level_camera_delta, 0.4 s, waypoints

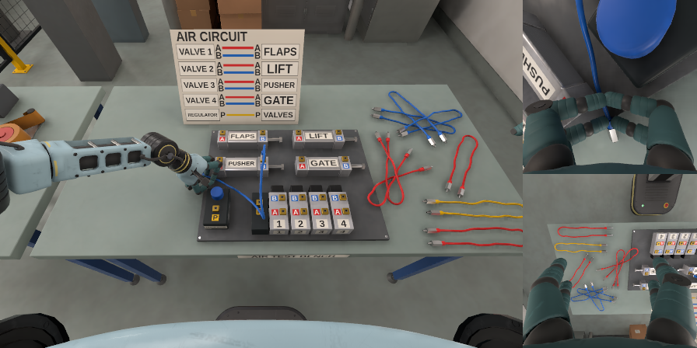R 464 276 243, 0 100 0, -100 0 0, 112, tips 19 -66 131, 19 66 131, -19 66 131, -19 -66 131. L -156 646 395, 37 91 17, -61 38 -69, 0, tips 19 0 107, 19 -10 104, -19 -9 109, -19 9 109. Base. Head 0 57. Camera 1480, 0 84 54, 100 0 0

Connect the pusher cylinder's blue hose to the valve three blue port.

R501499496500500500500 L470504522488486518500t500494495i500508497m500513489r500485488 B499500500 E499500
